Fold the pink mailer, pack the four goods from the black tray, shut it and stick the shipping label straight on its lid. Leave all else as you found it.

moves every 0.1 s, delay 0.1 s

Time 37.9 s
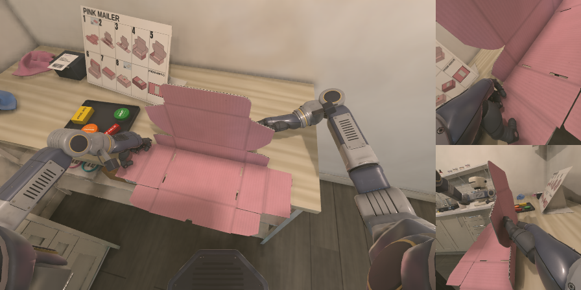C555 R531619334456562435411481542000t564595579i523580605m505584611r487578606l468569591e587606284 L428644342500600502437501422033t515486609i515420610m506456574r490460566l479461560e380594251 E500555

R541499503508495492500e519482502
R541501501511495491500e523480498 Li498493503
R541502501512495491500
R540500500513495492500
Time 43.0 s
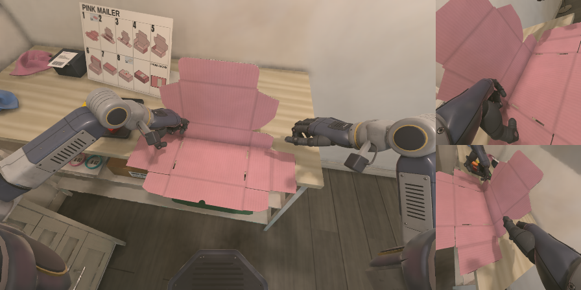C555 R559611327495600507441492580000t564595579i523580605m505584611r487578606l468569591e596611249 L461622345500600500429500429033t515486609i515420610m506456574r490460566l479461560e384585278 E500555

R505500515501499500500 L505500510 B487511492
R505500515500498500500 L504499510500498500500e504496511 B488511492
R505500515500498500500 L504499510e504495510 B488511493
R505499515 L504500510500499500500e505497509 B487510493
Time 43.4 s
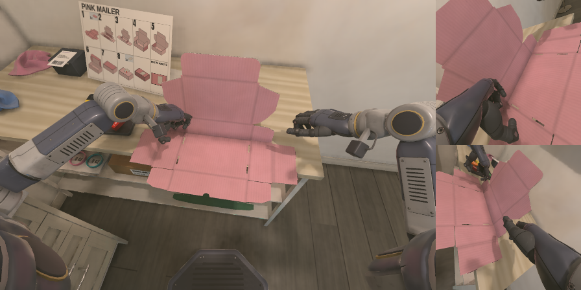C555 R561611334495600506439492579000t564595579i523580605m505584611r487578606l468569591e600608254 L463622350500600500431500427033t515486609i515420610m506456574r490460566l479461560e386584283 E500555

R504499514501499500500 L504500509501498500500e505499508 B487510493
R504499513 L504499508 B488510493
R504499513500499500500 L504499509500499500500 B489510493
R504500514500498500500 L503500510500499500500 B489510493
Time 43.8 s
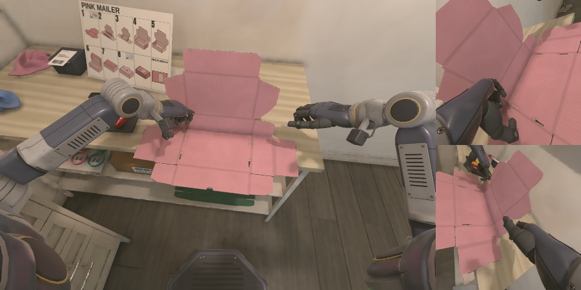C555 R563611341495600507438491578000t564595579i523580605m505584611r487578606l468569591e601605258 L465622355500600500433500426033t515486609i515420610m506456574r490460566l479461560e388583287 E500555

R504500514 L503500509500499500500 B489510493
R503499512501499500500 L502499507 B490509494
R503499510 L502499506501499500500 B491508494
R503499510500499500500 L503499507501498500500 B491507495
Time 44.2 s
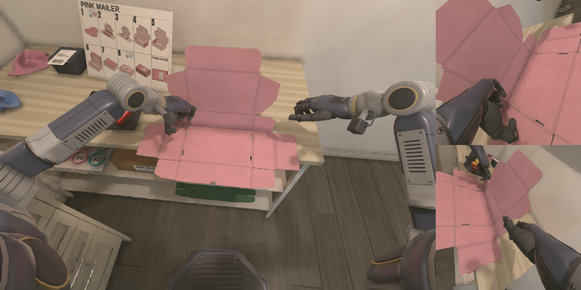C555 R565611347494600507436491576000t564595579i523580605m505584611r487578606l468569591e603602263 L467623359500600500434499425033t515486609i515420610m506456574r490460566l479461560e390583290 E500555

R503500509 L503499507 B492507495
R502500508500499500500 L502499505500499500500 B493506496
R502499507 L501500504 B494506496
R501499506 L501500504 B494505496
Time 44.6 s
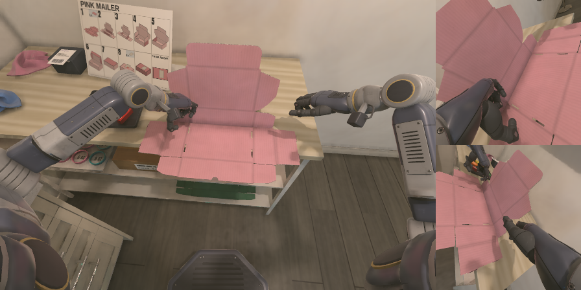C555 R566611352494600506435491576000t564595579i523580605m505584611r487578606l468569591e603601266 L468622362499600500435500424033t515486609i515420610m506456574r490460566l479461560e392583292 E500555

R502499505501499500500 L501499504 B495504497
R501499504 L501499503500499500500 B496503498
R501500503 L501499502 B497503498
R500500502 B498502498
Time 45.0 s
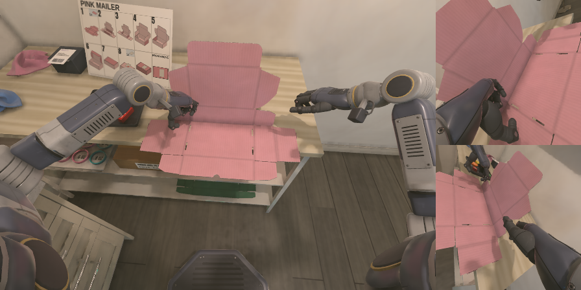C555 R567610355494600507434491575000t564595579i523580605m505584611r487578606l468569591e603599268 L468622364500600500436500423033t515486609i515420610m506456574r490460566l479461560e393582293 E500555

B499501499
L500500499
hold
hold
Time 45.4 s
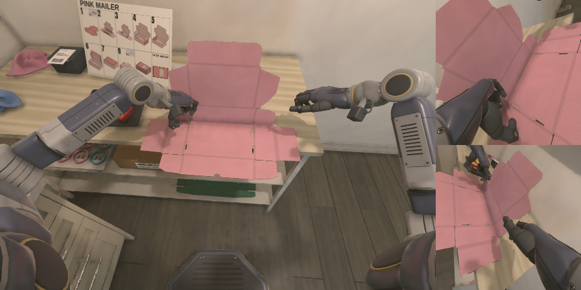C555 R567611355494600507434491575000t564595579i523580605m505584611r487578606l468569591e603599269 L468622364499600500436500423033t515486609i515420610m506456574r490460566l479461560e393582293 E500555

L500499499
R500499499
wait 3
Rt505495504i500502505m500498499
Rt512469521i498509515m500488496r500492497l500497499
Rt500438538i495518519m500469482r501475487l503487495
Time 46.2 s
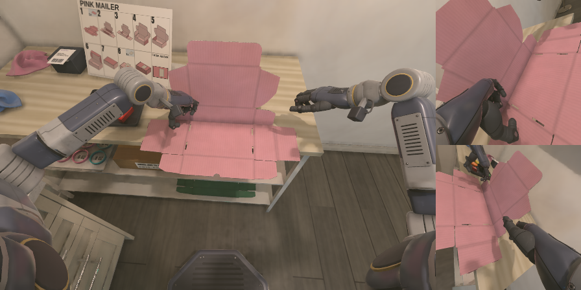C555 R567611355494600507434491575000t565595580i523581606m505584611r487578606l468569591e603599268 L468622364499600500436500423033t515486609i515420610m506456574r490460566l479461560e393582293 E500555

Rt466414541i494518514m501464470r503466475l507476484
Rt446421526i494514505m502473470r503472467l509475473
Rt453452510i497506500m502490483r502485473l509484475
Rt475474498i498503499m500496492r501495485l506494487
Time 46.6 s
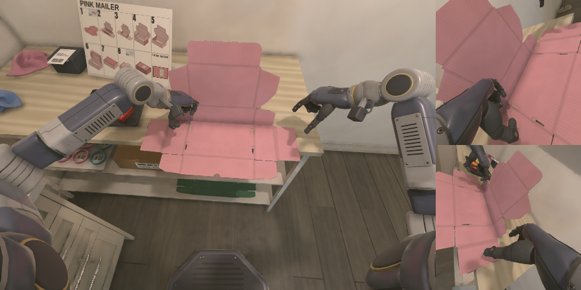C555 R567611355494600507434491575046t545514626i517603625m506547583r489545582l473545576e603599268 L468622364499600500436500423033t515486609i515420610m506456574r490460566l479461560e393582293 E500555

Rt487489497m500498496r500499494l502499494
R498500498t493500500i500498501l501499497
R482504493499503499500t495512501i500489502r500500499 L504503500500506500500
R462509486498506499500t498512501 L509507500500513500500
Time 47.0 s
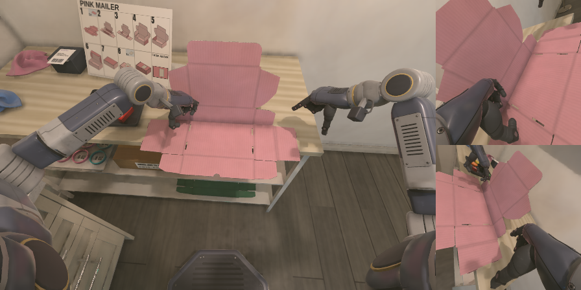C555 R567611355494600507434491575070t517489624i515605624m506543575r490541566l479539561e603599268 L468622364499600500436500423033t515486609i515420610m506456574r490460566l479461560e393582293 E500555

R451511482498507498500t500510499i500487498 L511508500500516499500
R450511480498508498500t500507495i500490493 L511508500500517499500
R450512479498508499500t500509489i500489487e486512503 L512508501501517500500
R450513479498508499500i500496492 L512508501501517500500
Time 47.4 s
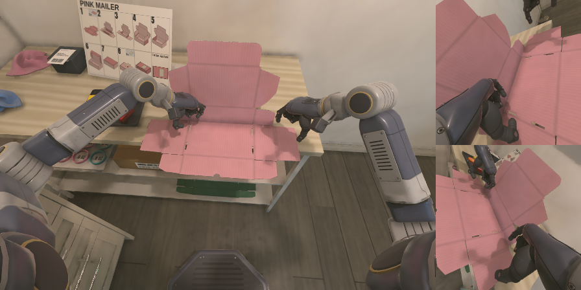C555 R548615348497600504442495581047t516504624i515588623m506543574r490540566l479539560e597606268 L473626365500600500421500439033t515486609i515420610m506456574r490460566l479461560e397583296 E500555

R452515478500507500500t500502494i500497492 L513509500500517499500
R454516477503506501500t500503495i500499499 L513509500500516499500
R461518476507504503500t500506498i501494498m500500499r500500499l500501499 L511508500500515500500e514499511
R469519474509502505500t500503497i500499500m500501500r500499500l500501500e472527456 L509507500500514500500e513497511
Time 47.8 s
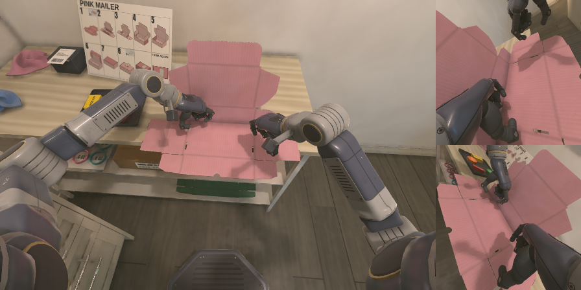C555 R527622339498600505451495587037t516510614i515582613m506543574r490540566l479539560e588613267 L479630365501600500408501461033t515486609i515420610m506456574r490460566l479461560e402585300 E500555

R474518475510502505500t500504500i501495498m500500499r500500499l500500499e473523447 L508508500501512500500
R479514481510501505500t500506500i500493498m500500497r500500497l500500497e487511455 L506510500501509500500
R482512484510500505500t500508499i501492497l501500497e511496471 L504513499500506500500
R484514484509500504500m500500497r500500497e528486484 L503514500500504500500
